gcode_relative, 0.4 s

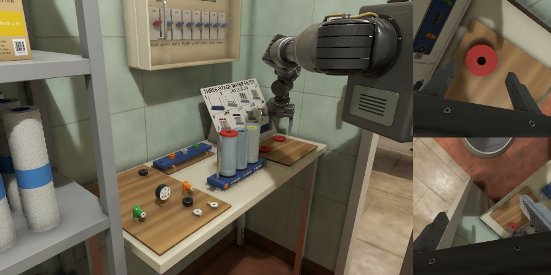R 291 -127 422, 0 0 -100, 0 100 0, 110. L 673 -5 64, 17 -16 -97, -66 -75 1, 76. Base. Camera -445 726 481, 89 -30 -34, -31 -95 1

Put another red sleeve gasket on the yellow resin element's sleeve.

T2 G91 G1 X0.8 Y-1.5 Z-6.5 A0.0 B-0.2 C0.0 S76.0
